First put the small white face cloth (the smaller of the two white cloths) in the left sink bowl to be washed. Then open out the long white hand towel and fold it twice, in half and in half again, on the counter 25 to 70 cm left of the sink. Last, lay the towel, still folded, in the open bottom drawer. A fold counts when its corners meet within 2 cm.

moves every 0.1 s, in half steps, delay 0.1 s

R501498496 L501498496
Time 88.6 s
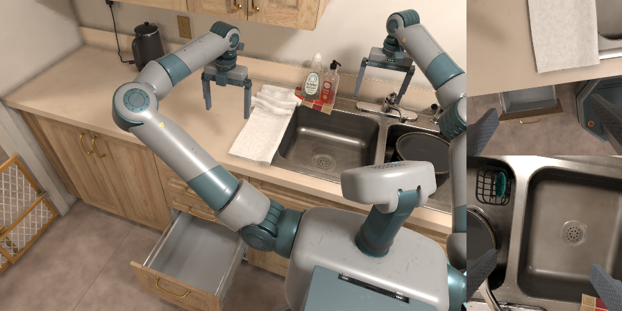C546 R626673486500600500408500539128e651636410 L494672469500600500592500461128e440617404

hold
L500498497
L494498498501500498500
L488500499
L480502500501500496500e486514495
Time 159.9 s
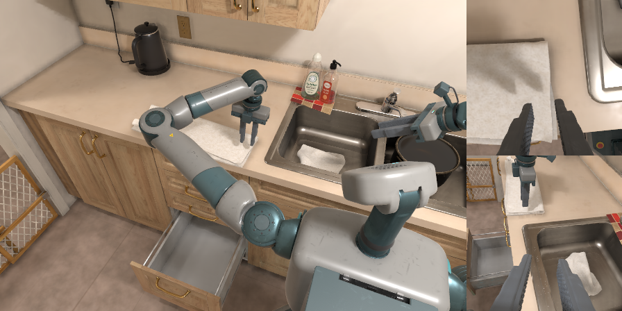C546 R603658427444564552568500573036e713622346 L511716478495600502592505461030e441660435

L488560516499500489500
L490556510499500492500
L494546505
L499534502
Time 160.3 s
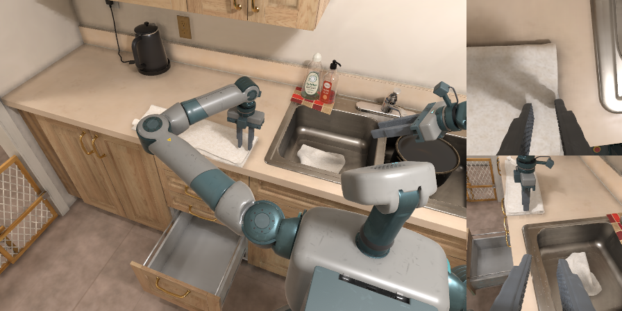C546 R603658427444564552568500573036e713622346 L509725480500600500592500461030e439664434

L501524498
L501514498
hold
hold
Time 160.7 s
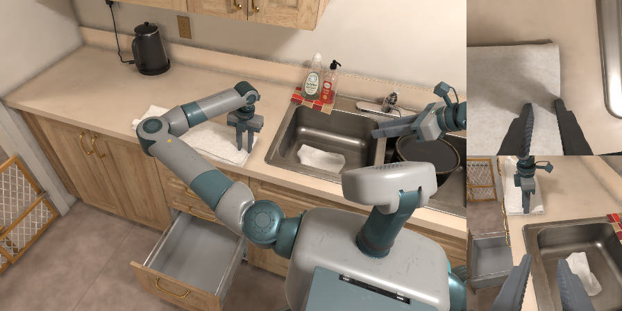C546 R603658426444564552568500573036e713622346 L510728481500600501592500461030e439665433

hold
L501504498500500500490
L500504497500500500490
L500504497500500500490
L500504497500500500490
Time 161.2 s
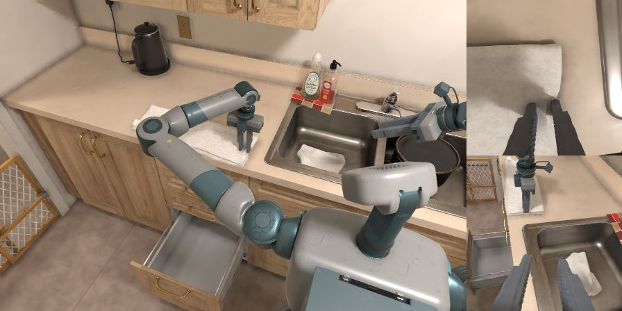C546 R603658427444564552568500573036e713622346 L510728481500600501592500461013e439665433

L501504496498500499494
L501504496498500499494
hold
hold
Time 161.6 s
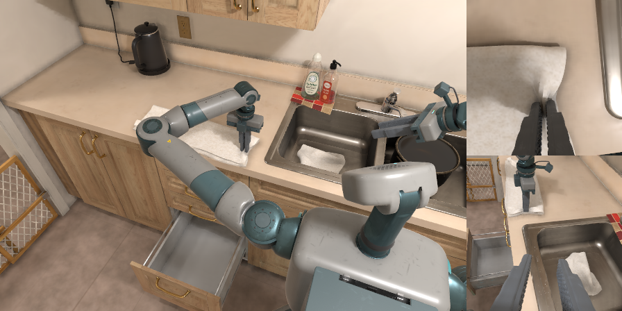C546 R603658427444564552568500573036e713622346 L510728481500600501592500460008e439665433

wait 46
L496490499499498502500
L488470503
L469438514503498502500e496480492
L452410526
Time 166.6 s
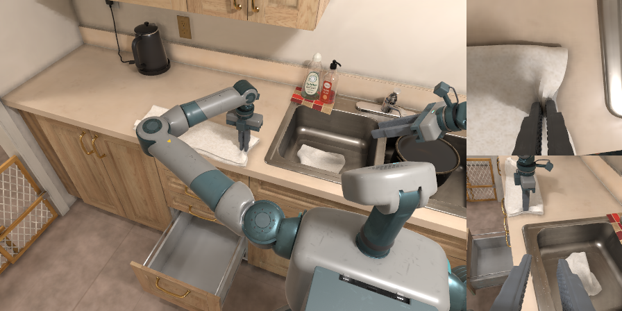C546 R603658427444564552568500573036e713622346 L508725482500600500592500461007e438665433

L434394537508500503500
L425392546508500503500
L417398552509500504500
L412404556509500504500
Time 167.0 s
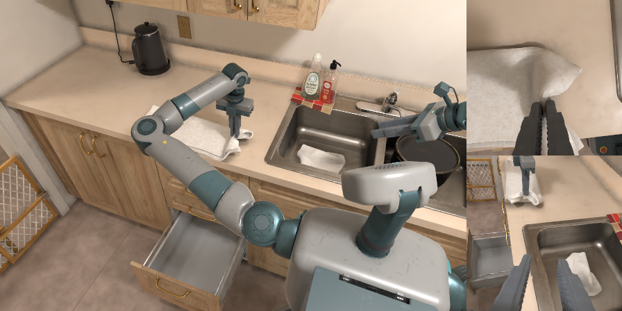C546 R603658427444564552568500573036e713622346 L497709489499600504592503461007e436661430

L405412556509500504500
L397418555511500506500
L390428555512500504500e493484487
L385438555514500505500
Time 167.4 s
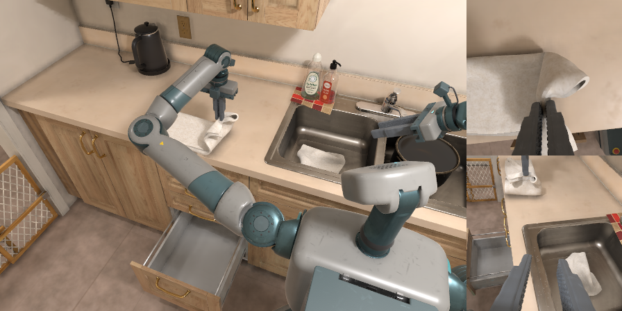C546 R603658427444564552568500573036e713622346 L481696498497600509592506461007e435660428

L382454556514500505500
L381470557512500507500
L381488557512500507500
L382506559512500507500
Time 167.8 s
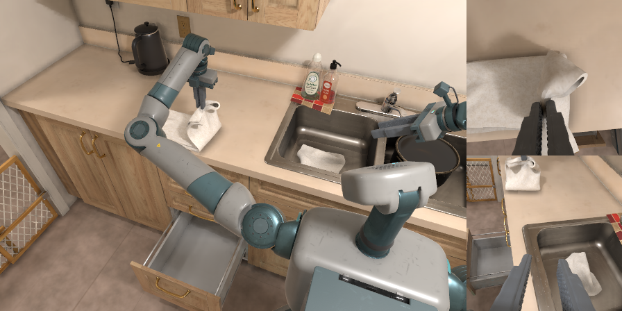C546 R603658427444564552568500573036e713622346 L463690507496599515592510462007e434659426

L382528556514498505500
L382544556514498505500
L383558554514498505500
L386564554514500505500
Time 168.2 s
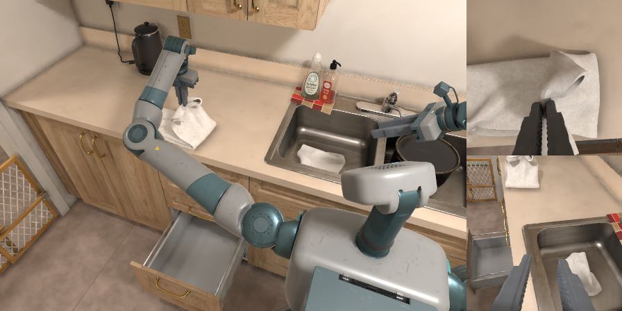C546 R603658427444564552568500573036e713622346 L445696516494598521592513463007e432663425

L389570553514500505500e492518494
L390576552514500505500
L394582550512500507500
L398584548512500507500
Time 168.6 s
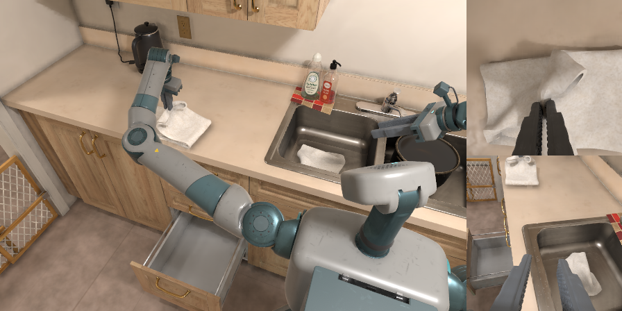C546 R603658427444564552568500573036e713622346 L428708524493596526591517463007e431666424

L410578542511500506500
L423568534511500506500
L441552528
L457538520508500503500
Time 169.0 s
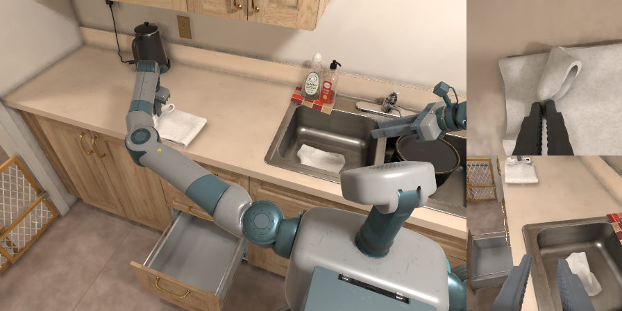C546 R603658427444564552568500573036e713622346 L415720530491595530591521464007e432668426

L473522512
hold
hold
hold
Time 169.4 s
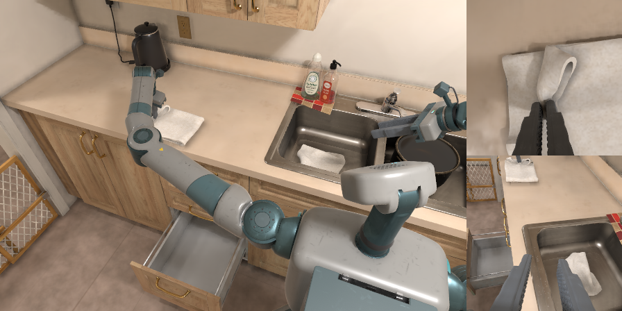C546 R603658427444564552568500573036e713622346 L411723532490594532591522464007e432669427

hold
L496498499
L490498500
L484496501
L483496502
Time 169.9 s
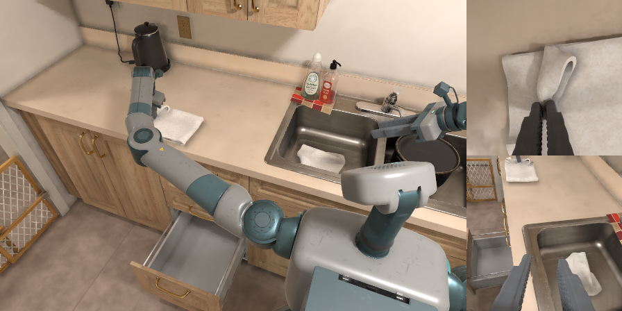C546 R603658427444564552568500573036e713622346 L410723532490594532591522465007e433669427

hold
hold
hold
hold
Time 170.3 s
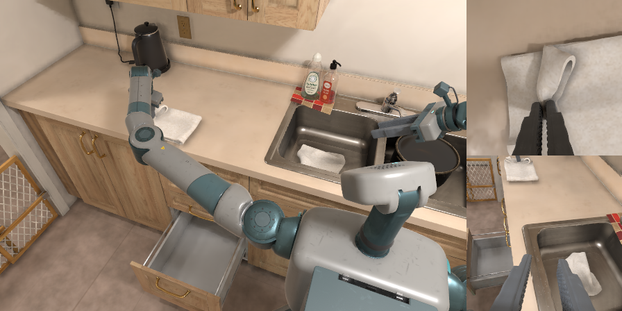C546 R603658427444564552568500573036e713622346 L408723533490594532591522465007e434669428

L500498497
L498498499500500500533
L496496499
L493494502
L489492501
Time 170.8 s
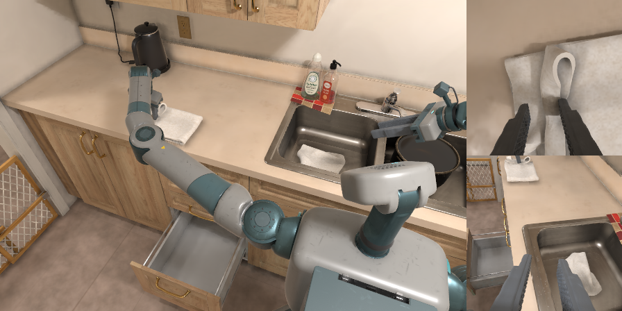C546 R603658427444564552568500573036e713622346 L408722533490594532591522464040e434669429

L485486503
L485474503
L484458501502498501500
L487440490504498498500
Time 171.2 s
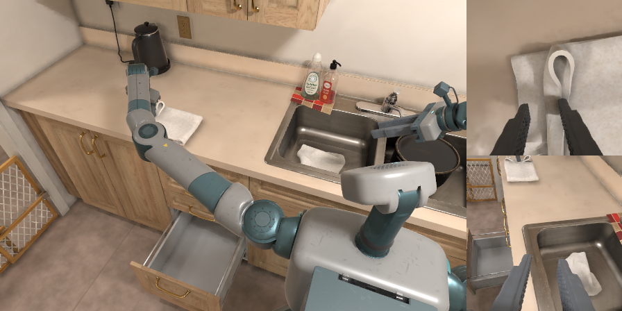C546 R603658427444564552568500573036e713622346 L405720534490594532591522465040e436667431

L491428473506496495500
L492426454510496490500
L497432438511494489500
L498436430514494485500
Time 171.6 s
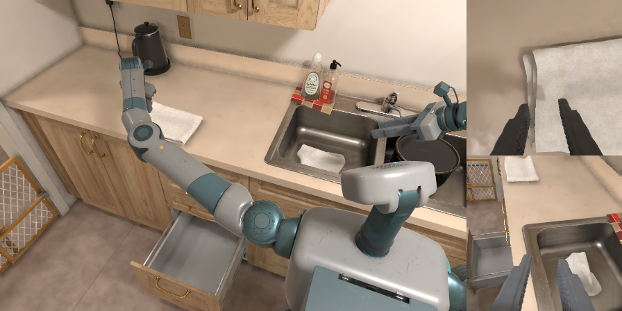C546 R603658427444564552568500573036e713622346 L404709529493593536593520467040e431666425

L500446434511494486500
L501462456
L502480474
hold
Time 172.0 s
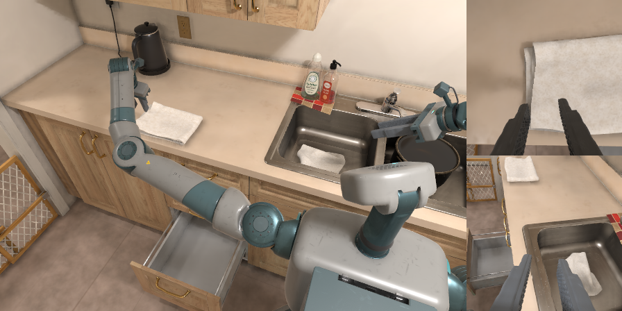C546 R603658426444564552568500573036e713622346 L404703521498591541594516471040e425670416

hold
L502496497
hold
hold
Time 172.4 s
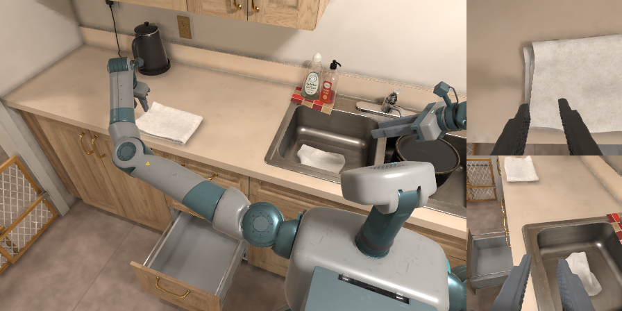C546 R603658427444564552568500573036e713622346 L404703521498591540594515471040e425670416

hold
L502496497
L502496497
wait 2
L499516524504496495505
L497538550504492491500
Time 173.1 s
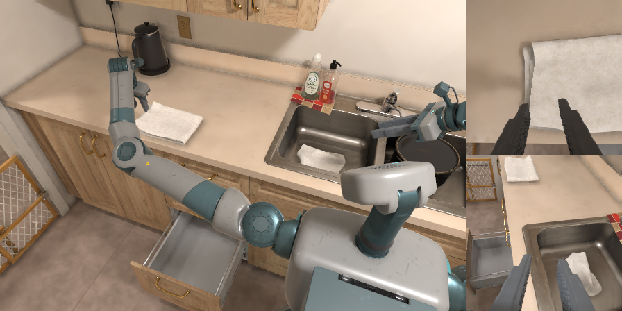C546 R603658427444564552568500573036e713622346 L404702521498591540594515471041e425670416

L493558572505488486497e545478560
L493566578505488486500
L493566568506490489500
L495564549506492492500
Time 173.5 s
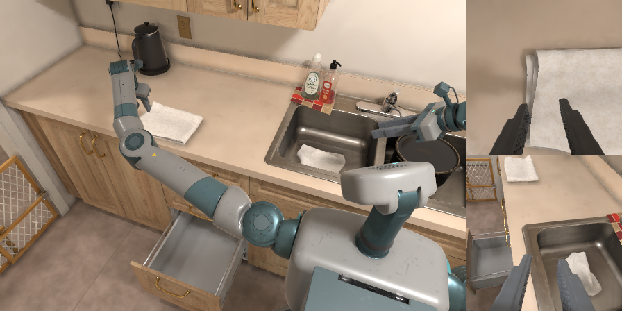C546 R603658427444564552568500573036e713622346 L403712532502591542597509476042e433667426

L497560530
L499552514
L501540506
L503528502
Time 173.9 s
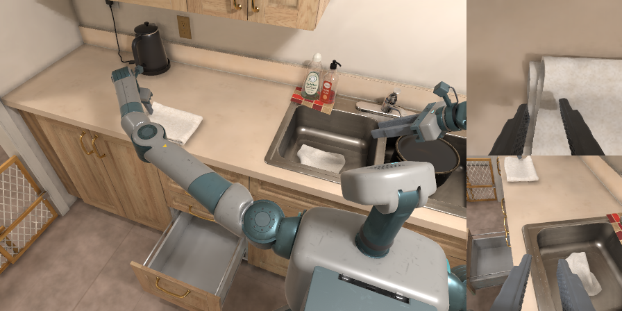C546 R603658427444564552568500573036e713622346 L402721537503590544597507479042e435669430

hold
hold
hold
L502498497
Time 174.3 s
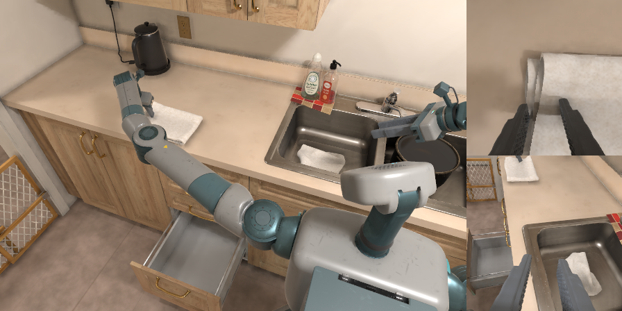C546 R603658427444564552568500573036e713622346 L403724538503590544597507479042e435670430

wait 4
L502498497500500500460
L502498497500500500460
L502498497500500500465
hold
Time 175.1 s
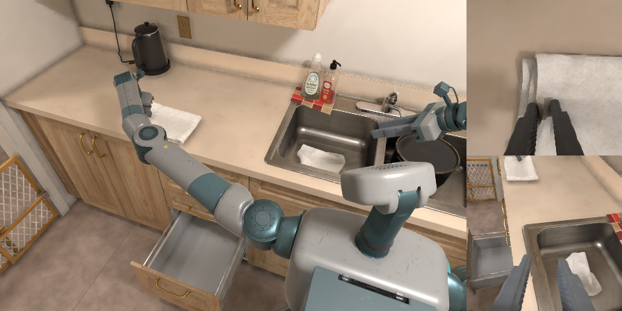C546 R603658427444564552568500573036e713622346 L403725538503590544597507479004e435670430

L500498497
hold
L501500496
hold
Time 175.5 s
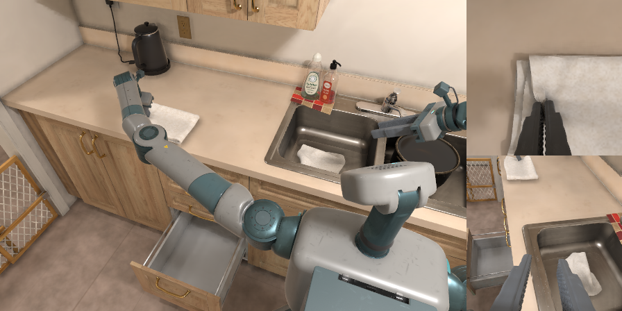C546 R603658427444564552568500573036e713622346 L403725538504590544597507479004e435670431

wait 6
L501498496
hold
hold
L500486497502498501500
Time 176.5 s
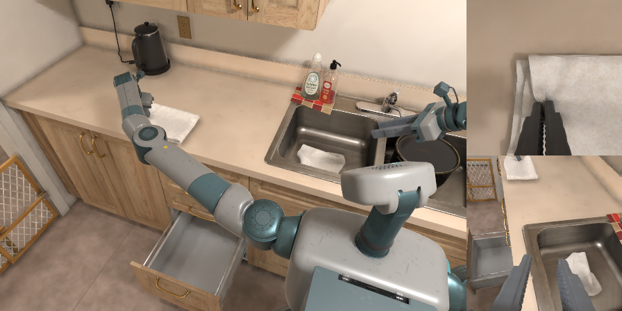C546 R603658427444564552568500573036e713622346 L403725538503590544597507479004e435671430

L496472499503498502500
L494462501505498504500
L492460501506498502500
L489468504508500503500
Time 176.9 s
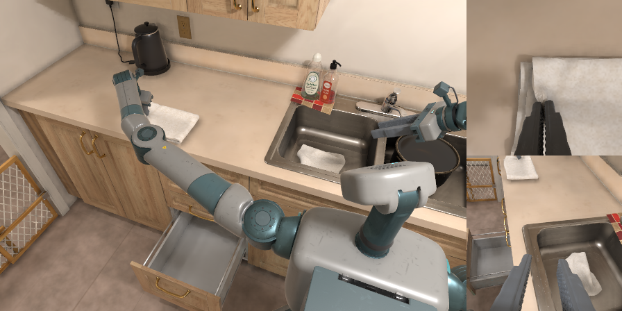C546 R603658427444564552568500573036e713622346 L402721538502589546598508480004e435669429

L482480507
L482498507505500504500
L486512505
L493516502
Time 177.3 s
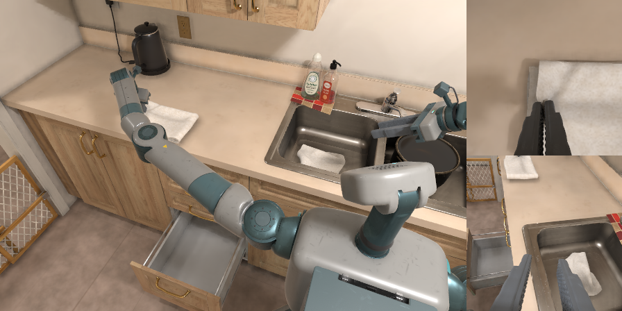C546 R603658427444564552568500573036e713622346 L399720539501588548597510480004e436669431

hold
hold
hold
hold
L500494497500500500540
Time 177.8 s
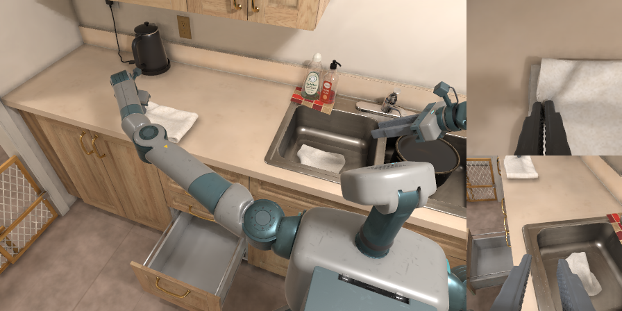C546 R603658427444564552568500573036e713622346 L398721540501588548597510480004e436670431

L498490499
L497482498
L498476496
L496466492
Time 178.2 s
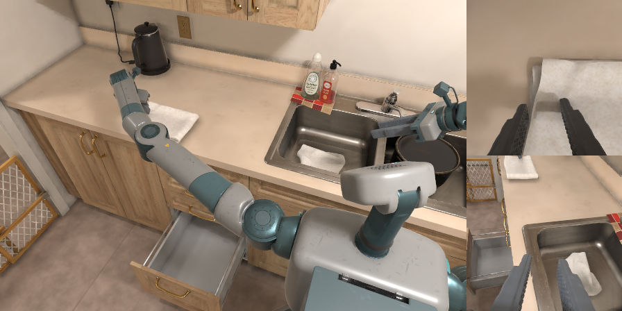C546 R603658427444564552568500573036e713622346 L398720540501588548597510480044e437669432

L498458486
L501444468500502503500
L506436449498504506500
L511430423496506509500
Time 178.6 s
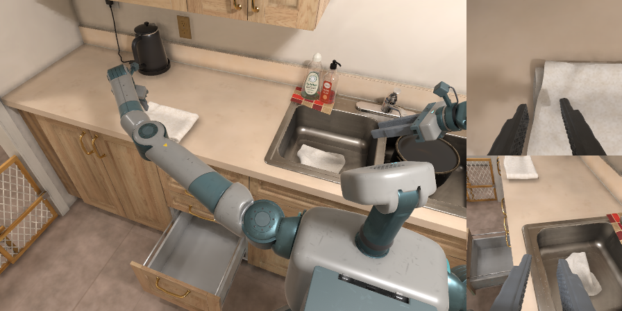C546 R603658427444564552568500573036e713622346 L398713537500588548597511479044e434667428

L517430405494508511500
L516446419496508509500
L510466447
L505484476498502503500
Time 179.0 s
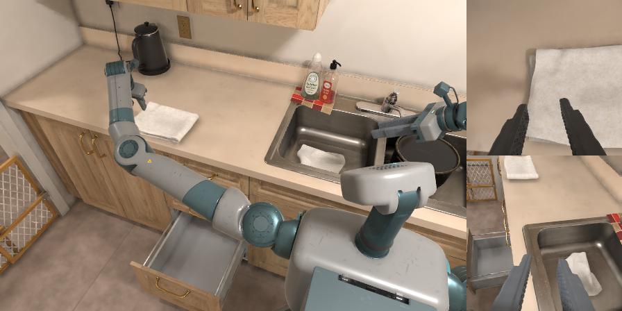C546 R603658426444564552568500573036e713622346 L400704525497589546596516475044e425670416

hold
hold
hold
hold
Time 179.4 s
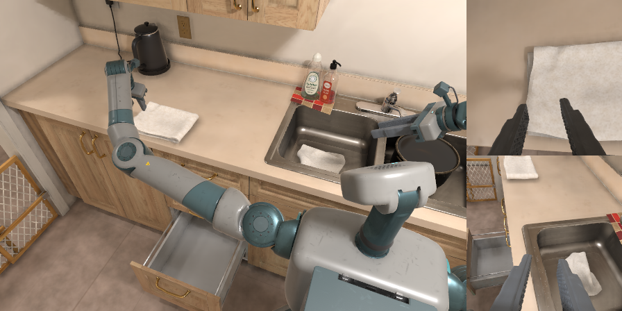C546 R603658427444564552568500573036e713622346 L400703524497589545595516475044e425670416

hold
L506500512502486497488
L511502526505472496500
L515502537506460495500
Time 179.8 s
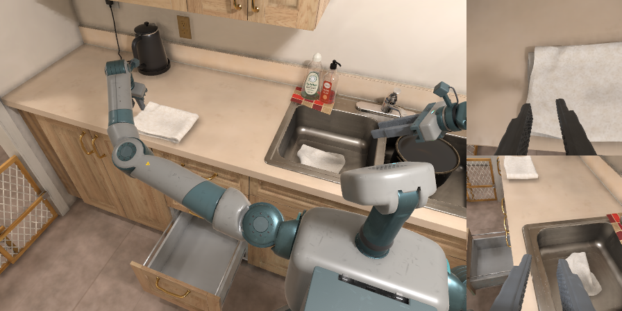C546 R603658427444564552568500573036e713622346 L400704526495589546597515481032e425670416

L517502541509456494500e514486518
L518502542509454494500
L516502542509454494500
L514502541509454494500
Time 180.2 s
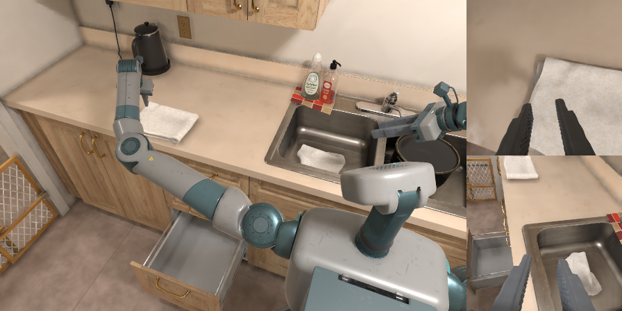C546 R603658427444564552568500573036e713622346 L403705532486587547599513505032e427668419

L514502541509454494500
L515504539508452493500
L515502539509452494500
L515506537509452494500
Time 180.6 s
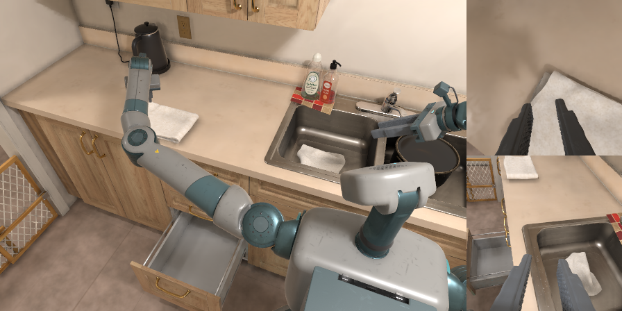C546 R603658427444564552568500573036e713622346 L405706539477586546595509531032e432665425

L513508535511454496500
L511510531511454499500
L510514530510454500500
L509514527509454502500
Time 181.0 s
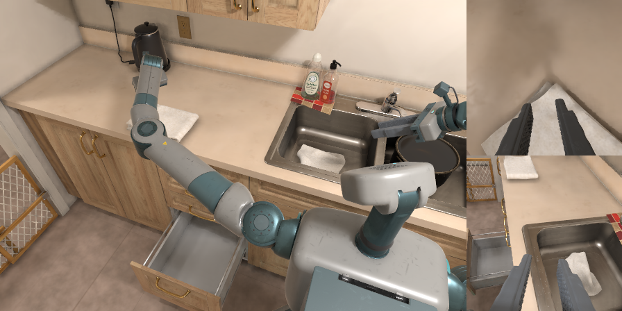C546 R603658427444564552568500573036e713622346 L406708545467584544584505554032e437664431

L508516526509454502500
L508516526510452500500
L509518524512454501500
L507524523509458502500
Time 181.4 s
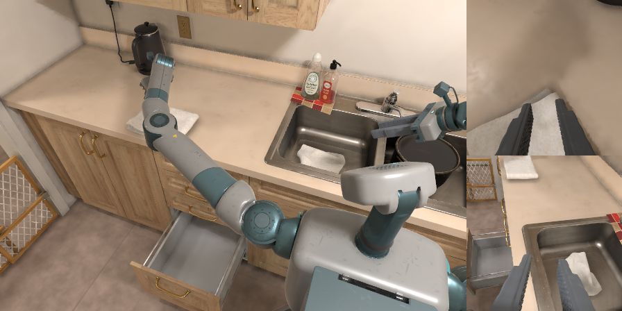C546 R603658427444564552568500573036e713622346 L407711550456582538567502574032e445664439

L505532519509466502500
L499538514504478501500
L496542509
L495540504502496501500
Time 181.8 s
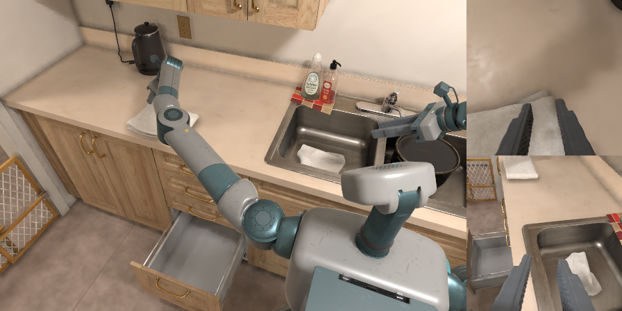C546 R603658427444564552568500573036e713622346 L408717553450580533556500583032e452666446

L496532502e513512513
L498520499
hold
hold
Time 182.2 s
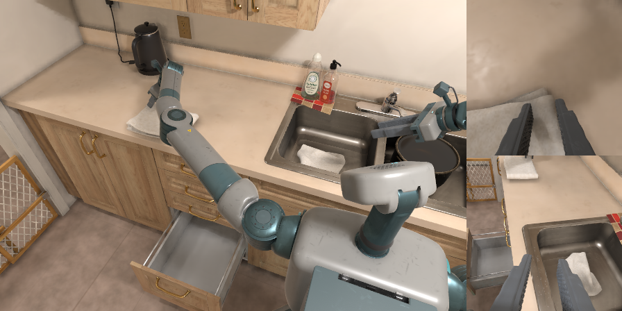C546 R603658427444564552568500573036e713622346 L407722553450580533555500584032e453667446

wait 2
L501500498
L503504500
hold
L503502500
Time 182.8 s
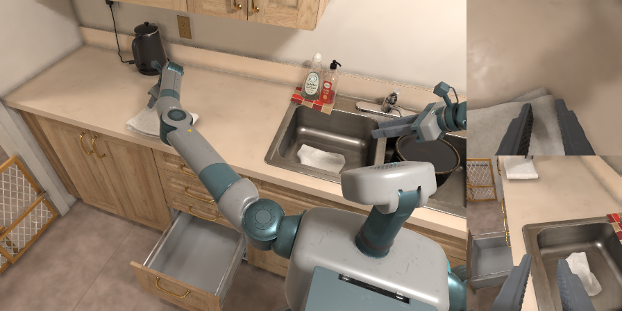C546 R603658427444564552568500573036e713622346 L407722554450580533555500583032e453668447

hold
hold
hold
L502496497500500500468
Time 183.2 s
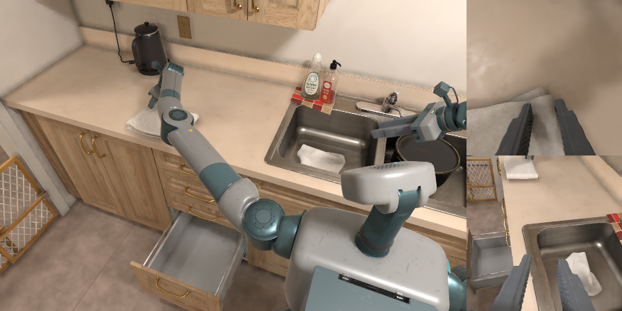C546 R603658427444564552568500573036e713622346 L407723554450580533555500583032e453668447

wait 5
L501498496
hold
hold
L501496496
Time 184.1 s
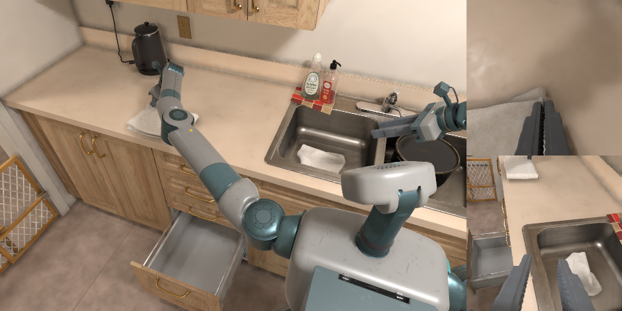C546 R603658427444564552568500573036e713622346 L407723554450580533555500583004e454668447

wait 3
L501494496
L500482497502500501500
L496468499506500502500
L492460501508500503500
L486460505508500503500
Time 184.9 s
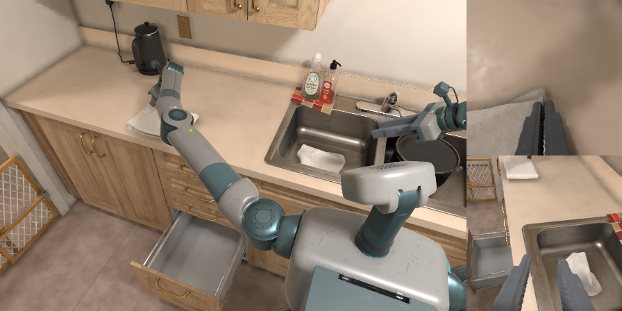C546 R603658427444564552568500573036e713622346 L407721554450579534555499583004e452667446

L481474508508500503500
L479490511
L483510509505500504500
L489522504
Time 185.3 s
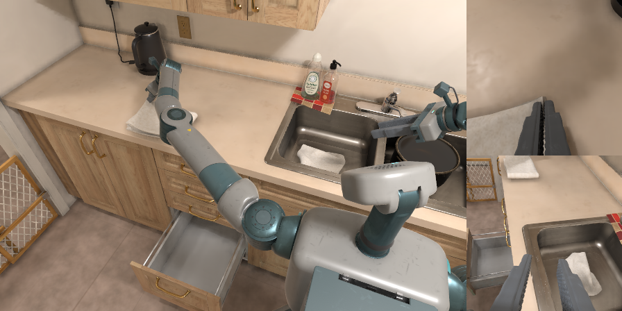C546 R603658427444564552568500573036e713622346 L404717556449577537555497583004e454667447

L496522499
hold
hold
L501498496
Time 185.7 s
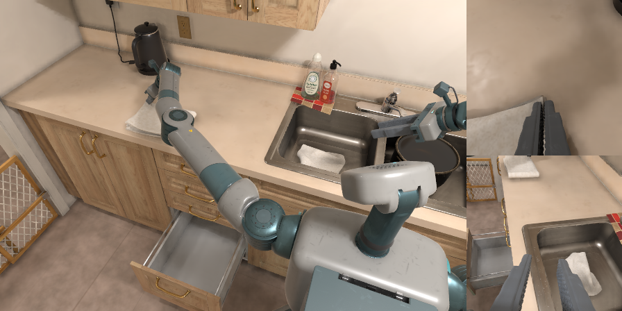C546 R603658427444564552568500573036e713622346 L402721557448576538555497583004e453669447

hold
hold
L501474496503500500500
L501454496504502501500
L502434494
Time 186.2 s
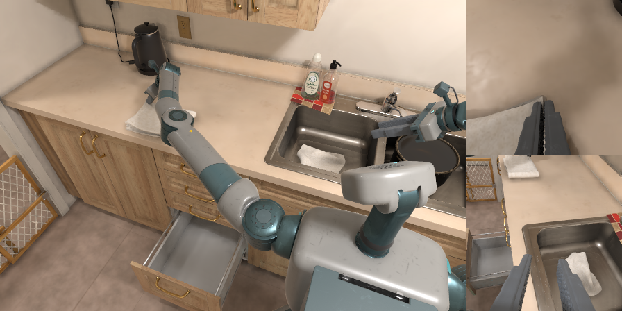C546 R603658427444564552568500573036e713622346 L402719557448576538555496583004e453668446

L500430493506502502500
L499448494
L495474496
L494510501
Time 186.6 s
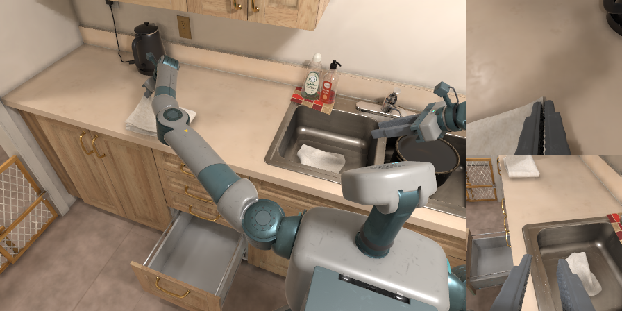C546 R603658426444564552568500573036e713622346 L402710556448575540556495583004e451665444

L493536502502500501500e506516505
L493556502e506522505
L494560501
L497544498
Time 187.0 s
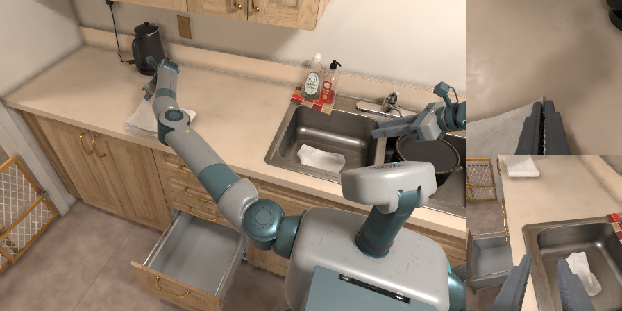C546 R603658427444564552568500573036e713622346 L401718557447575541556495583004e451667445

hold
L501506496
hold
hold
